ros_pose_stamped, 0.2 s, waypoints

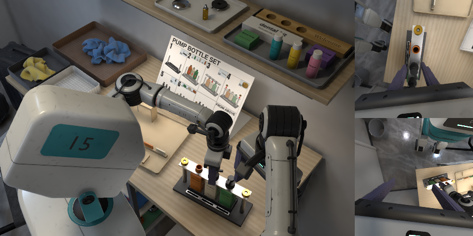R 396 -195 470, 0 0 -100, 0 100 0, 128. L 488 68 156, 0 0 -100, 78 63 0, 50. Base. Camera 16 -464 1226, 35 57 -74, 84 -54 -1
right_pose: {position: {x: 0.3955, y: -0.1945, z: 0.4695}, orientation: {x: 0.001, y: 1.000, z: 0.000, w: 0.000}}
right_gripper: {position: 0.1280}
left_pose: {position: {x: 0.4877, y: 0.0680, z: 0.1557}, orientation: {x: 0.433, y: 0.902, z: -0.001, w: 0.000}}
left_gripper: {position: 0.0497}
base: {forward: 0.0000, left: 0.0000, turn_left: 0.000}

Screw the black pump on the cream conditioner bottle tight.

right_pose: {position: {x: 0.3951, y: -0.1949, z: 0.4699}, orientation: {x: 0.001, y: 1.000, z: 0.000, w: 0.000}}
left_pose: {position: {x: 0.4882, y: 0.0679, z: 0.1550}, orientation: {x: 0.428, y: 0.904, z: -0.001, w: 0.000}}
base: {forward: -0.0006, left: -0.0001, turn_left: 0.001}
